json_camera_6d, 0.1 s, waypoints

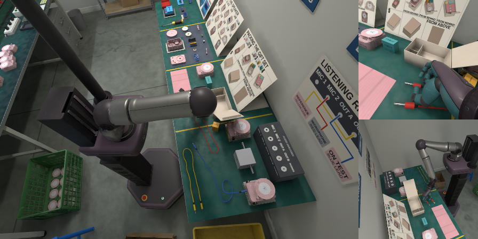R 115 -77 1141, -2 8 100, 97 -23 4, 14, tips 18 27 107, 17 68 108, 6 44 74, -10 40 66, -22 39 59. Base. Camera 997, -11 -49 -87
{"arm": {"position": [0.115, -0.077, 1.141], "rotation": [-0.237, -0.969, 0.070, 0.971, -0.234, 0.041], "gripper": 0.014, "thumb": [0.018, 0.027, 0.107], "index": [0.017, 0.068, 0.108], "middle": [0.006, 0.044, 0.074], "ring": [-0.010, 0.040, 0.066], "little": [-0.022, 0.039, 0.059]}, "base": [0.000, 0.000, 0.000]}

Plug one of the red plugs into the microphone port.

{"arm": {"position": [0.119, -0.078, 1.142], "rotation": [-0.344, -0.939, 0.031, 0.937, -0.341, 0.076], "gripper": 0.014, "thumb": [0.017, 0.026, 0.107], "index": [0.018, 0.068, 0.107], "middle": [0.006, 0.044, 0.074], "ring": [-0.010, 0.040, 0.066], "little": [-0.021, 0.039, 0.059]}, "base": [0.001, 0.000, 0.001]}
